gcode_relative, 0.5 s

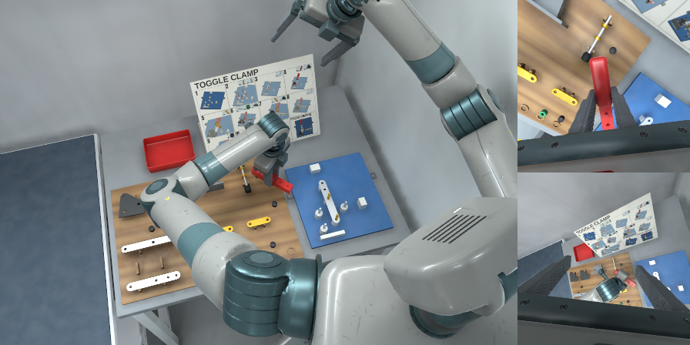R 683 221 557, 23 43 -87, -2 -89 -45, 128. L 571 272 110, -1 0 -100, 90 -43 0, 29. Camera -100 211 1292, 50 8 -86, 13 -99 -1

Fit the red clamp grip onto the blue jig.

T1 G91 G1 X0.0 Y0.1 Z0.0
T2 G91 G1 X38.5 Y-74.2 Z2.4 A0.1 B-0.4 C-20.3 S0.0
